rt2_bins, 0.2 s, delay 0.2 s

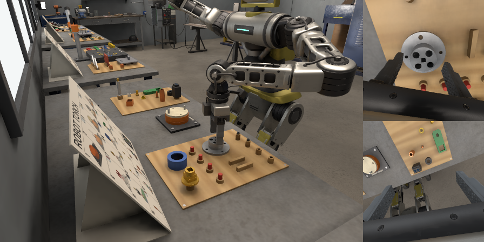R 368 -292 1141, 0 0 -100, -17 -99 0, 110. L 401 252 838, 0 0 -100, 34 94 0, 70. Base. Camera 814 836 1236, -40 -81 -44, -89 45 -2

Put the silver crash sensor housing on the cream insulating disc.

0 128 128 128 128 128 128 0 128 128 125 128 128 128 94 128 128 128
